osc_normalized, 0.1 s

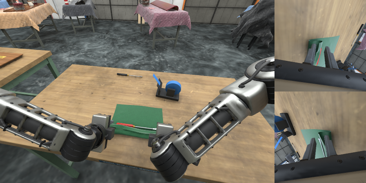R 349 -77 888, 66 -9 -74, -74 9 -67, 24. L 374 129 888, 66 -8 -74, 74 -10 67, 24. Base. Camera 123 4 1320, 73 3 -68, 5 -100 0

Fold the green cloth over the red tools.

[0.011, -0.002, -0.009, 0.000, 0.000, 0.000, 0.56, 0.011, -0.003, -0.004, 0.000, 0.000, 0.000, 0.56, 0.000, 0.000, 0.000]
